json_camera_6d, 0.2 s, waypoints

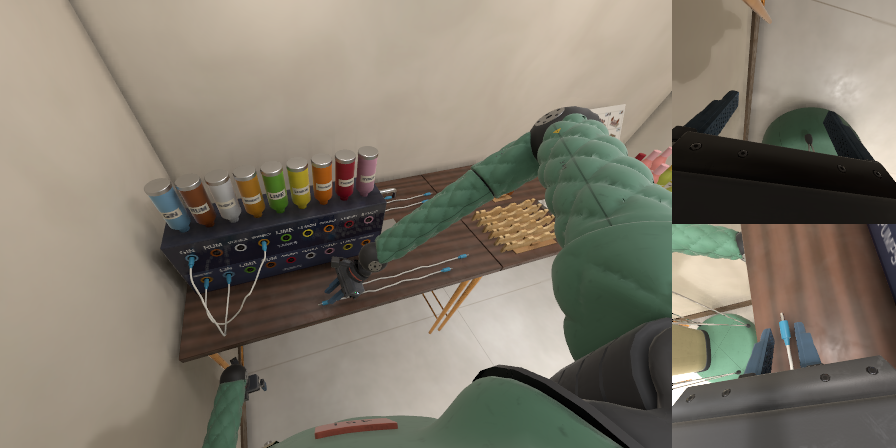R -18 234 840, -62 66 43, -28 -69 66, 28. L -341 661 1008, 0 69 72, 96 -20 19, 110. Base. Camera 1615, 0 -69 -72
{"right": {"position": [-0.018, 0.234, 0.840], "rotation": [-0.736, -0.289, -0.612, -0.279, -0.694, 0.663], "gripper": 0.028}, "left": {"position": [-0.341, 0.661, 1.008], "rotation": [-0.278, -0.694, 0.664, 0.961, -0.200, 0.193], "gripper": 0.110}, "base": [0.000, 0.000, 0.000]}

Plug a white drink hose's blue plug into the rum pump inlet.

{"right": {"position": [-0.022, 0.238, 0.841], "rotation": [-0.736, -0.293, -0.610, -0.275, -0.694, 0.665], "gripper": 0.028}, "left": {"position": [-0.341, 0.661, 1.008], "rotation": [-0.278, -0.695, 0.664, 0.961, -0.200, 0.192], "gripper": 0.110}, "base": [0.000, 0.000, -0.001]}
